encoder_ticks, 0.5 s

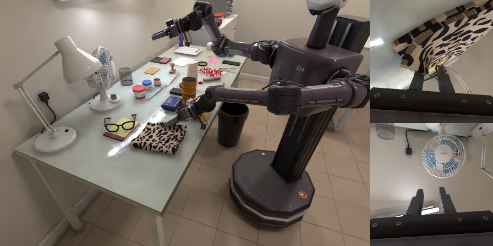R joints 72 65 -26 102 -80 -49 116, 616 -448 355, 87 -35 -34, 37 93 0, 30. L joints 94 -3 -112 74 -39 -43 101, 661 -140 36, 84 -20 -50, 50 63 59, 25. Torso joints 522. Camera 878 604 631, -30 -74 -60, -93 37 1
2866,2789,1747,3207,1142,1494,3370,30,3122,2018,775,2889,1609,1560,3199,25,522

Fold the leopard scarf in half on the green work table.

2866,2790,1748,3207,1142,1494,3370,30,3134,2009,803,2897,1569,1565,3230,25,522
